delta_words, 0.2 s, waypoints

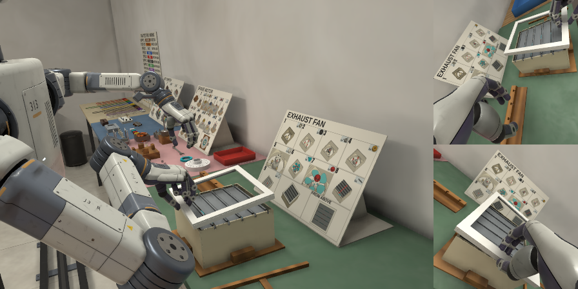R -121 406 855, 25 96 11, 88 -27 39, 12, tips 16 33 124, 23 61 125, 6 60 126, -10 43 56, -22 42 51. L -141 346 1177, 0 100 0, -87 0 50, 42, tips 15 -19 124, 23 -76 125, 6 -75 125, -10 -40 66, -21 -39 59. Base. Camera 1346, -2 29 96, 100 8 0

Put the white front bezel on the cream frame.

R right 2 down 19 tipnear 1 ccw 2 tipright 1 close 12t500515495i499492497m500488494r500500500l500500500 L up 1 tipaway 0 open 1t500500500i500498500m500500500r500500500l500500500 B500500500
